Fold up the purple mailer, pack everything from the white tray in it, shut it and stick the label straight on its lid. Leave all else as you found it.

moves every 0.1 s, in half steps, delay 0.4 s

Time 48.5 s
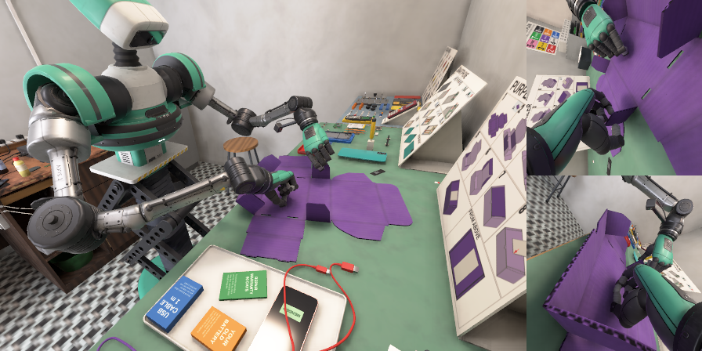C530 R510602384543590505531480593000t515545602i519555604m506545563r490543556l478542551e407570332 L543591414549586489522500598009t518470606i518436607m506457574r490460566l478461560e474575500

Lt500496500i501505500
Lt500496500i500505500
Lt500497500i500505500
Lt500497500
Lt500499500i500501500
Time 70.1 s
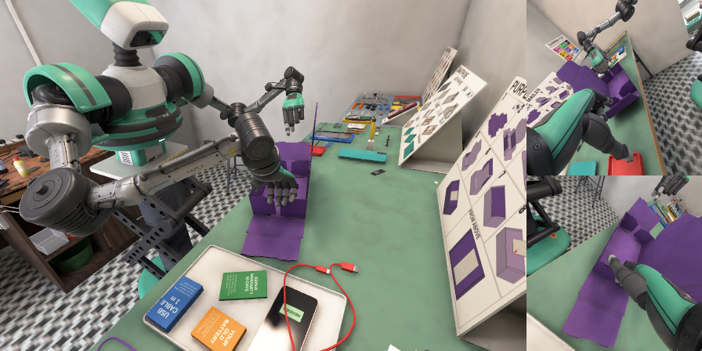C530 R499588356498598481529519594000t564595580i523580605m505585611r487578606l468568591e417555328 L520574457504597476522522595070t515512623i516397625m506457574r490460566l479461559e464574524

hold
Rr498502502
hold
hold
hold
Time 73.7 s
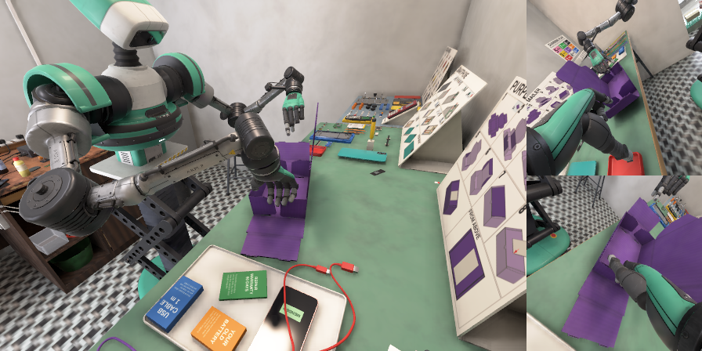C530 R499588356498598481529519594000t564595580i523580605m505584611r487577606l468568591e417554328 L520574458504597476522522595071t515512623i516396624m506457574r490460566l479461559e464574524

hold
hold
hold
hold
hold
hold
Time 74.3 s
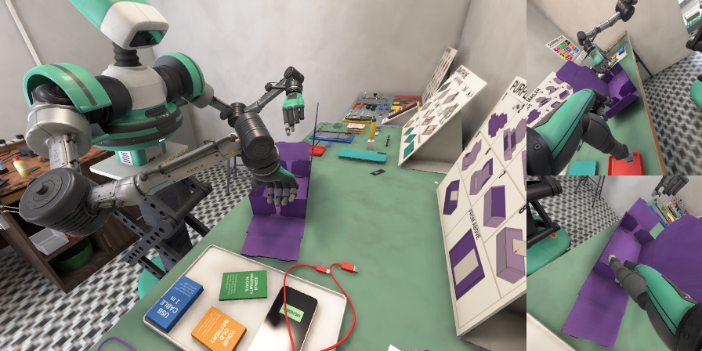C530 R499588356498598481529519594000t564595580i523581605m505584611r487578606l468568591e417555328 L520574458504597476522522595071t515512623i516396624m506457574r490460566l479461559e464574524

Rr499502502
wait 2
Ri502501502
hold
Rr498502501
Lt500492502i500503501
Rr497501501 L502504498t500486501i500509501
L502508498498500502500t500485501i500512501
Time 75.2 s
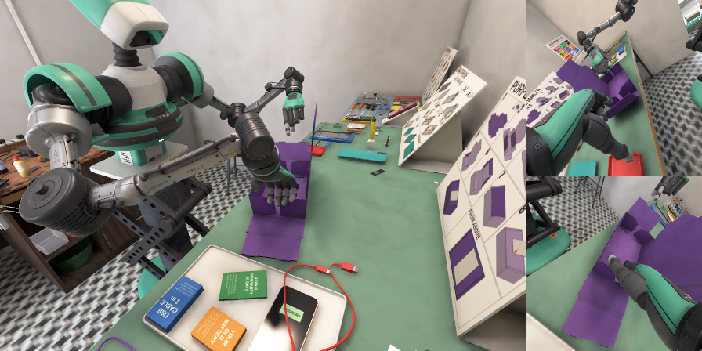C530 R499588356498598481529519594000t564595580i523580605m505584611r487579606l468568591e417555328 L520574458504597476522522595071t515512623i516396624m506457574r490460566l479461559e464574524

Ri503502502 L502508498t499489500
L502508498496500501500t499489500i499504498
L502508498t500495500i500506499
L503518496t500496500i500510500
Rr498501502 L501544490498500500500t500497500i500505500
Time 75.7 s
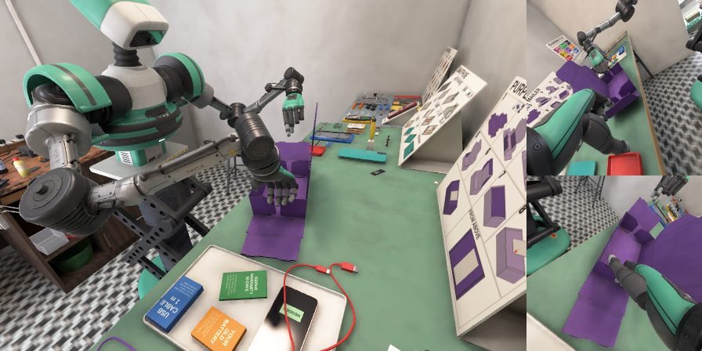C530 R499588356498598481529519594000t564595580i523580605m505584611r487579606l468568591e417555328 L520575458503597475522523595050t516497625i515409627m506457574r490460566l479461559e464574524

Rr498500502 L499568478496502501500t500497500i500504500
L491564448487502504500t500496500i500504500
L484542421479502505500t501487499i501514499m500500497r500499498l500499498
Rr498502501 L485512417473502506500t500499500i500503500m500499500r500499500l500500501
L489490428469502506500t500503500i499496500m500500501r500500501l500500501
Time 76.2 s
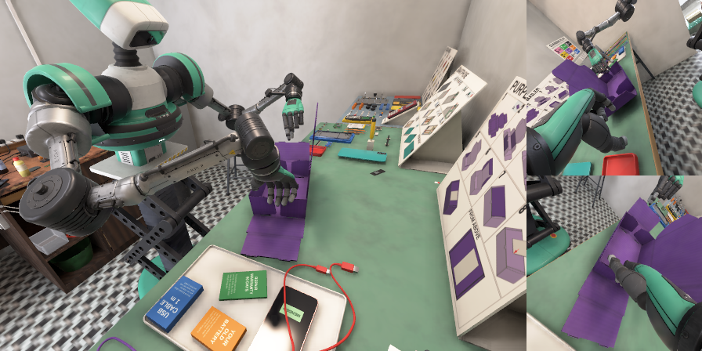C530 R499588356498598481529519594000t564595580i523580605m505584611r487578606l468568591e417554328 L520581457503596473522526594037t515489625i515418626m506457574r490460566l479461559e462576524

L491478430469502506500i499491500
L490480426469502506500i499493500
L490490426475502507500i499493500
Rr498502502 L491502430481502506500t500499500i499496500
L492510438488502502500i500498500
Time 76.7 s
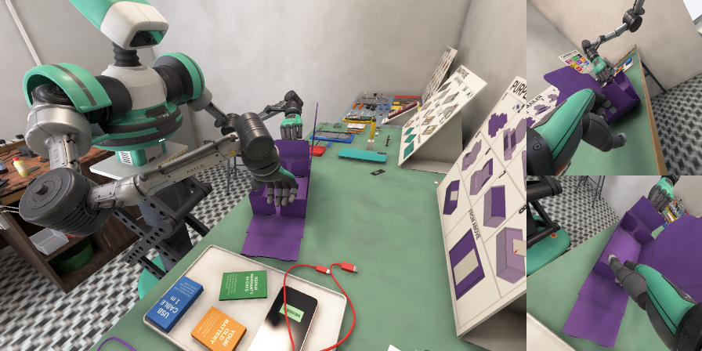C530 R499588356498598481529519594000t564595580i523580605m505584611r487577606l468568591e417555328 L516585439498589454522545586030t515485624i515424625m506457574r490459566l479461560e457584516

Rr498503502 L495514447492500501500t500497500i500502500
L495516459510498497500t500495500i501504500
L498514469527496496500t501487498i502513499m500500497r500500497l500500498
L499510480537496493500t501482496i502519497l501500497
L500512486539496493500t500492499i501509499m501500497r500500497
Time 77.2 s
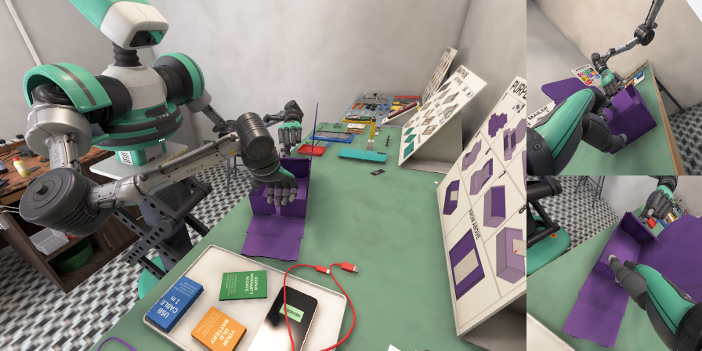C530 R499588356498598481529519594000t564595580i523580605m505584611r487578606l468568591e417554328 L513584422494579439522561576033t515485624i514418625m506457574r490460566l478461560e456589506

L499512490540498491500t500497500i500503500m501500497r500500497l501499497
L499514490538498491500m500500497
L501516490540496491500t501496500i500503500r500499498
Rr498501501 L501516492539496493500t501495500r500499500
L503514494539496493500i500504500m500500501l500500501
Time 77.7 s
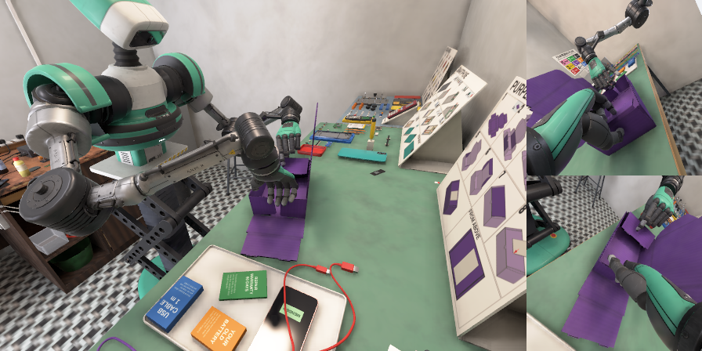C530 R499588356498598481529519594000t564595580i523580605m505584611r487579606l468568591e417554328 L512586418500591460522540589017t515474623i516430624m506457571r490460563l479461557e461586505

L503514496537496493500t501494499r500500501
L504512501538496491500t501493499i501505500
L504510503535498493500t501492498i501506499
L504508501523498495500t501493498i501508498
L504506501i501510498r500500499
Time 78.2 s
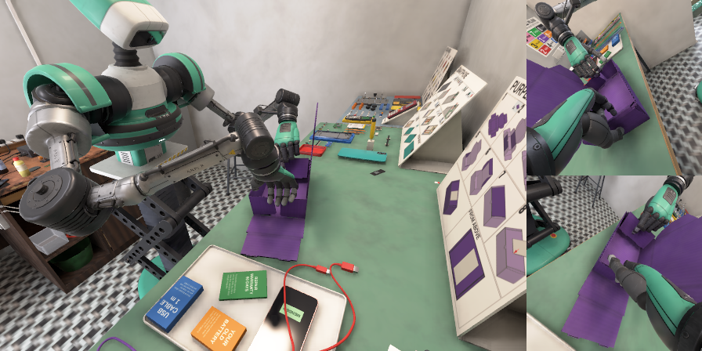C530 R499588356498598481529519594000t564595580i523580605m505584611r487578606l468568591e417555328 L511590418507599492521506598013t515472624i515432624m506457569r490459561l479460555e469580503

Lt500494499m500499500
Lt501493499i501510498m500499499l500500499
Lt501492498i501512497
Rr497501502 Lt501490497i502514496
Lt501489497i502516496r500499499
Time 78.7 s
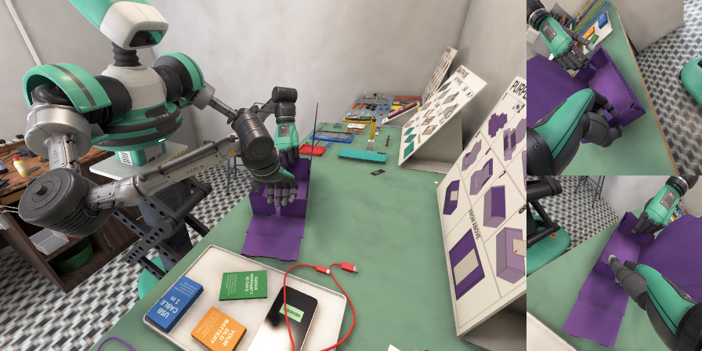C530 R499588356498598481529519594000t564595580i523580605m505584611r487578606l468568591e417555328 L512591419512599511519486597007t516467623i516434625m506457569r490459562l479460556e474575499

Lt501488496i502516495m500500499
Lt501487496i502517495
Lt502486495i503518494l500500499
Ri503501502r498502502 L504504501497500504500t502484495i503519494m500500499r500500499
L506506501495500507500t502483494i503520493
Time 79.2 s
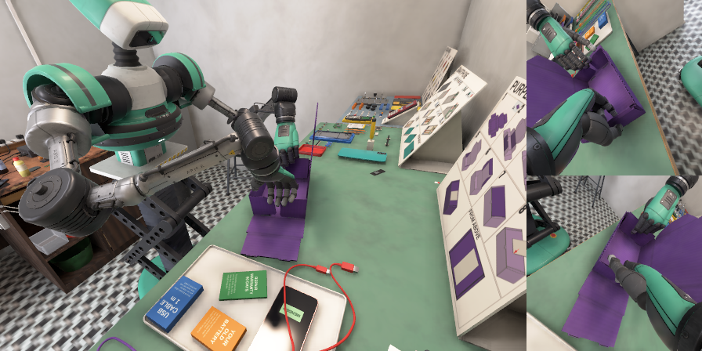C530 R499588356498598481529519594000t564595580i523580605m505584611r487577606l468568591e417555328 L512591419512599511519486597006t516466623i515435625m506456568r490459561l478460555e474575499

Rr498503502 L506506503492502511500t502482494i503522493
L506506503492502511500t503481493i504523492m500500499r499500499l501499499
L508508503492502511500i505524491
Ri503502502 L508510503492500511500t503480492i505525490
Rr498503502 L506510503495500509500t502480492i503527489r500499499l500500499
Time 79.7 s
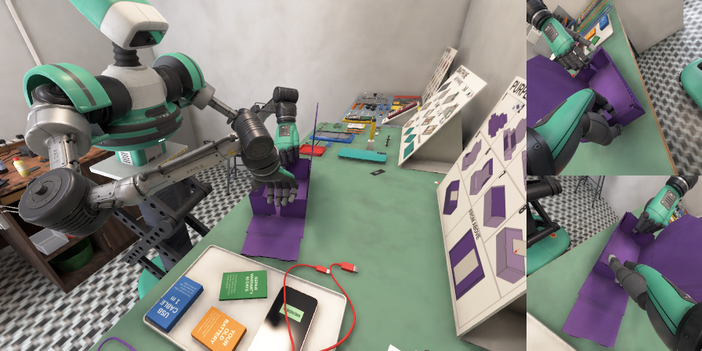C530 R499588356499598481529519594000t564595580i523580605m505584611r487577606l468568591e417555328 L512591419509599509519489597004t515465623i515436625m506456567r490458560l478460554e474576499

Lt501479491i500527488m500500499
L500510500499502504500t501478491i499528487
Ri503503502 L502510500t502477490r500500499
hold
Lt505475489i505529487l500499499
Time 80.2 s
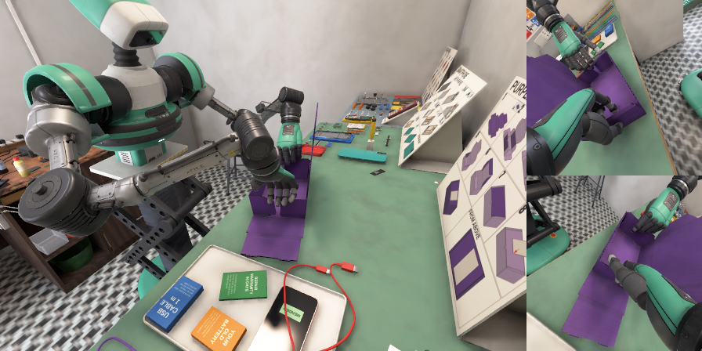C530 R499588356499598481529519594000t564595580i523580605m505584611r487578606l468568591e417554328 L512591419502600504520496598003t517463623i521436625m506456565r490458558l478459553e473576500

Lt505474488i505530486m500500499r500499499
L506510501t505476489i505528487
L506518501496500501500t504483493i503523491m500499499r500499499
L506526501t503488496i502518494l500500499
L504534501500500502500t503491497i502515495r500500499
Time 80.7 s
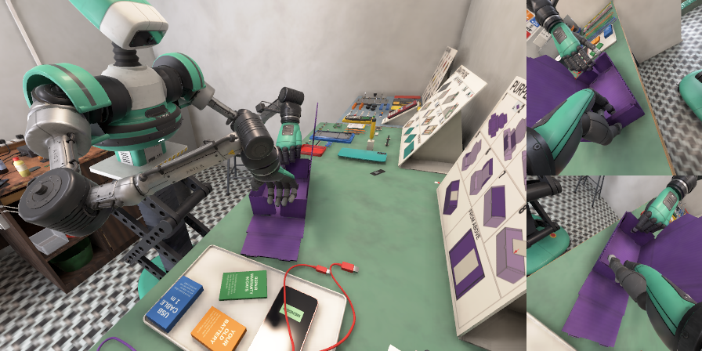C530 R499588356498598481529519594000t564595580i523581605m505584611r487578606l468568591e417555328 L512591419501600504521496598002t515463623i516437625m507456564r490458557l478458552e473576499

Ri503501501 L504540499508498501500t501491497i501512496
L504544499520498499500t500492498i500508498
L504548501527500497500t500492498i500505499
L504544503520500501500t500493498i500501500
R498534498 Li500499500
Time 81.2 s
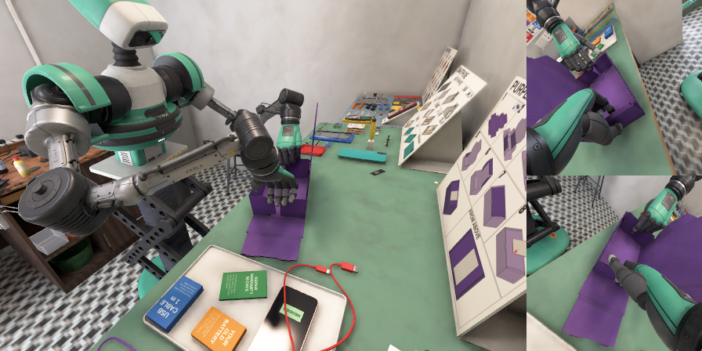C530 R498588356498598481529519594000t564595580i523581605m505584611r487579606l468568591e417554328 L512592419502600502522498598004t516465623i517440624m507454560r490457556l478458551e473577500

R498534498i503501502 Lt500493498
Lt500494498i500499500
Rr498501501 L505532505499500504500
R499534496i503500502 Lt500494499
Li500499500
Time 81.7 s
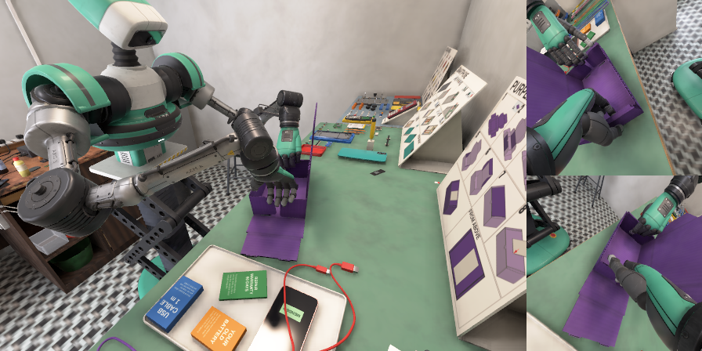C530 R498588356498598481529519594000t564595580i523581605m505584611r487579606l468568591e417555328 L512594419505599516521483596002t516467623i517444623m507455557r490457556l478458551e475575497

Lt500493498i500500501
Lt500493498i500501500
Rr498501501 Li500501500
hold
R499528496i504502502 Lt500491498i500502499
R497492494 L505522505t501484495i501509497m500500507r500500501l501500501
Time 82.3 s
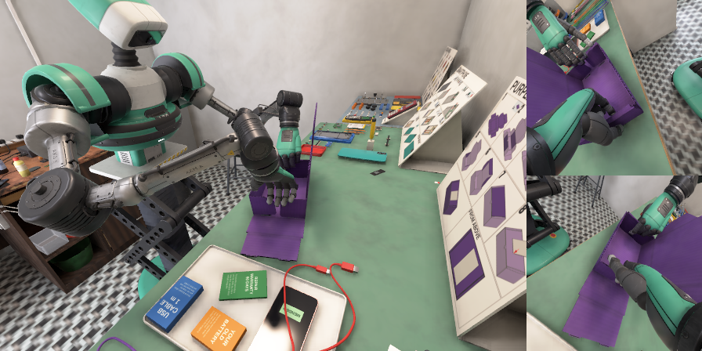C530 R498588356498598481529519594000t564595580i523579605m505584611r487578606l468568591e417555328 L512594419505599516521483596003t516467624i516443623m507456557r490457556l478458551e475575497

R495456489i504503502 L505512505t502481493i502511495
R495442479r500499500 L513508510497504504500t502480493i502511496m500499506
R494450471i499500500r502499499 L522506515497508504500t501480493r500500499
R491474464502500500500i497499499 L528504518498510502500i502511496l500500499
R490490466510502497500i497499498 L530506516498510502500i502512495
R493506477521506495500 L526506514498508502500
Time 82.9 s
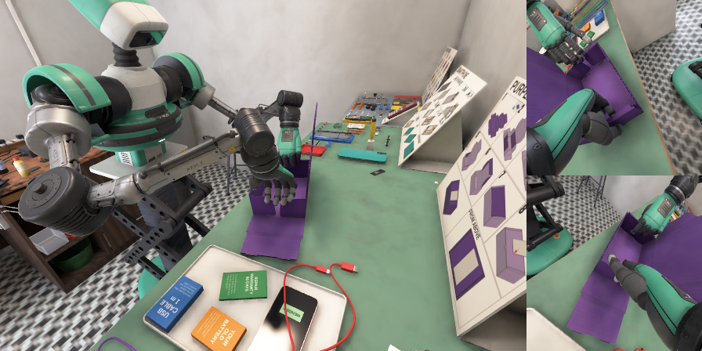C530 R497585355495598479528522593000t564595580i526581607m505584611r485579607l468568591e418553327 L512594419505598517521483596000t516466624i517446622m507455558r490457557l478458551e475575497

R495514489529508492500 L523506511500506502500
R497520494534508490500 L519506511500506500500
R495520493534508490500 L519506511500506500500
R495520491534508490500 L519506513498508500500
R495518491532508490500 L519508513498506502500
